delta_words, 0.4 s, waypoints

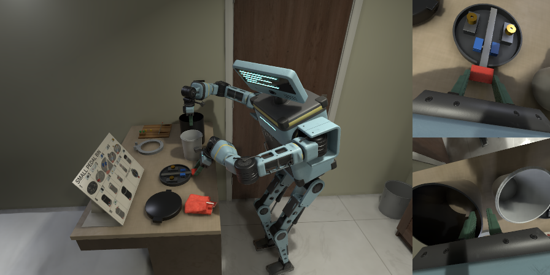R -130 694 1418, 0 100 0, 4 0 -100, 24. L -96 855 1117, -58 82 -4, -7 0 100, 49. Base. Camera 1773, -2 50 87, 100 5 0

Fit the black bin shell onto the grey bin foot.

R down 25 tipaway 0 L right 1 tipaway 0 close 10 B500500500
